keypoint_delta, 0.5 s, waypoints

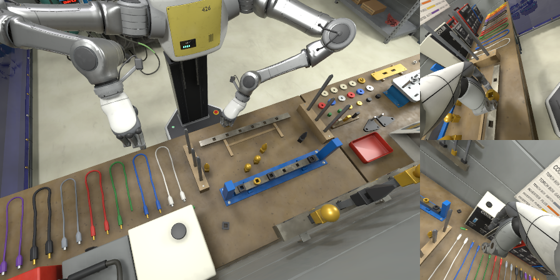R -202 524 288, 0 100 0, 37 0 -93, 22, tips 14 24 134, 16 78 135, 6 46 80, -11 44 71. L 82 841 546, 0 100 0, 66 0 75, 13, tips 15 -30 134, 17 -70 135, 7 -48 68, -11 -46 60. Base. Camera 1727, 0 88 47, 100 0 0

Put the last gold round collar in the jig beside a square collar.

R500500500502501496499501504t500500500i500500500m500500500r500500500 L561458455485500494513500506t501488497i501511497m500500499r500499500 B500500500
